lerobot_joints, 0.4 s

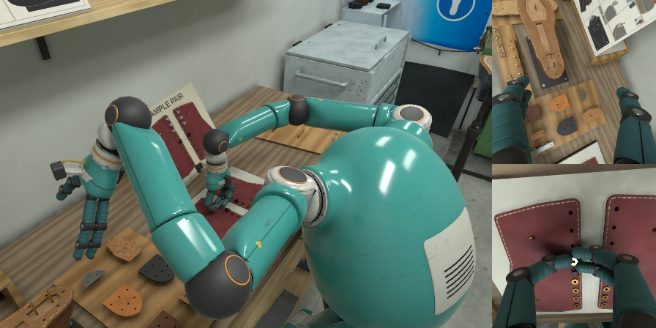R joints 119 1 -74 71 -92 90 -13, 373 224 847, 0 0 -100, 31 -95 0, 1, tips 0 -11 130, 12 5 129, -12 10 130. L joints 117 146 -62 119 -94 105 -6, 244 625 1129, 20 54 -82, 98 -7 19, 126, tips 0 75 145, 12 -74 147, -12 -74 147. Torso joints 390. Base. Camera -338 676 1611, 64 -50 -58, -62 -79 0
{"right_j1.pos": 119.2, "right_j2.pos": 1.0, "right_j3.pos": -74.1, "right_j4.pos": 70.7, "right_j5.pos": -92.0, "right_j6.pos": 89.5, "right_j7.pos": -13.2, "right_grip.pos": 1, "right_thumb_x.pos": 0.0, "right_thumb_y.pos": -10.9, "right_thumb_z.pos": 129.8, "right_index_x.pos": 11.5, "right_index_y.pos": 5.4, "right_index_z.pos": 129.2, "right_middle_x.pos": -11.5, "right_middle_y.pos": 9.5, "right_middle_z.pos": 130.4, "left_j1.pos": 117.2, "left_j2.pos": 146.4, "left_j3.pos": -61.6, "left_j4.pos": 118.8, "left_j5.pos": -93.7, "left_j6.pos": 104.5, "left_j7.pos": -5.7, "left_grip.pos": 100, "left_thumb_x.pos": 0.0, "left_thumb_y.pos": 75.1, "left_thumb_z.pos": 145.4, "left_index_x.pos": 11.5, "left_index_y.pos": -74.1, "left_index_z.pos": 146.5, "left_middle_x.pos": -11.5, "left_middle_y.pos": -74.1, "left_middle_z.pos": 146.5, "t1.pos": 389.9, "forward.pos": 0.0, "left.pos": 0.0, "turn_left.pos": 0.0}

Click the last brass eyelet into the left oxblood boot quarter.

{"right_j1.pos": 118.9, "right_j2.pos": 0.9, "right_j3.pos": -74.3, "right_j4.pos": 70.6, "right_j5.pos": -92.1, "right_j6.pos": 89.3, "right_j7.pos": -13.2, "right_grip.pos": 0, "right_thumb_x.pos": 0.0, "right_thumb_y.pos": -8.1, "right_thumb_z.pos": 128.3, "right_index_x.pos": 11.5, "right_index_y.pos": 5.2, "right_index_z.pos": 129.0, "right_middle_x.pos": -11.5, "right_middle_y.pos": 6.2, "right_middle_z.pos": 128.9, "left_j1.pos": 117.2, "left_j2.pos": 146.4, "left_j3.pos": -61.6, "left_j4.pos": 118.8, "left_j5.pos": -93.7, "left_j6.pos": 104.5, "left_j7.pos": -5.7, "left_grip.pos": 100, "left_thumb_x.pos": 0.0, "left_thumb_y.pos": 75.1, "left_thumb_z.pos": 145.4, "left_index_x.pos": 11.5, "left_index_y.pos": -74.1, "left_index_z.pos": 146.5, "left_middle_x.pos": -11.5, "left_middle_y.pos": -74.1, "left_middle_z.pos": 146.5, "t1.pos": 389.9, "forward.pos": 0.0, "left.pos": 0.1, "turn_left.pos": 0.0}
